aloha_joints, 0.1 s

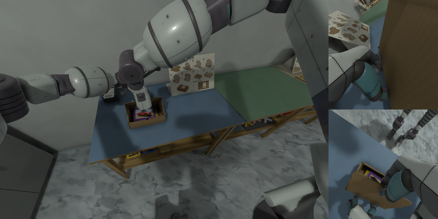R joints 139 23 -124 116 93 -60 -94, 642 -12 228, 73 1 -68, -68 -3 -73, 0, tips 21 48 152, 28 65 154, 7 66 153. L joints 109 25 -112 72 127 -40 -56, 804 -1 51, -1 0 -100, -14 99 1, 60, tips 22 -18 153, 29 -98 154, 6 -98 154. Torso joints 484. Base. Head -13 48. Camera 190 -18 646, 65 -15 -75, -23 -97 0
[1.897, 0.437, -1.957, 1.249, 2.224, -0.702, -0.978, 0.50, 0.022, -0.018, 0.153, 0.029, -0.098, 0.154, 0.006, -0.098, 0.154, 2.428, 0.398, -2.156, 2.029, 1.625, -1.042, -1.637, 0.00, 0.021, 0.048, 0.152, 0.028, 0.065, 0.154, 0.007, 0.066, 0.153, 0.484, 0.000, 0.000, 0.000, -0.229, 0.846]

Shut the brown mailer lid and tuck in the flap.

[1.897, 0.438, -1.958, 1.251, 2.223, -0.700, -0.976, 0.50, 0.023, -0.018, 0.153, 0.029, -0.098, 0.154, 0.006, -0.098, 0.155, 2.433, 0.397, -2.164, 2.047, 1.584, -1.031, -1.601, 0.00, 0.025, 0.078, 0.138, 0.029, 0.043, 0.144, 0.007, 0.058, 0.149, 0.484, 0.000, 0.000, 0.000, -0.228, 0.845]
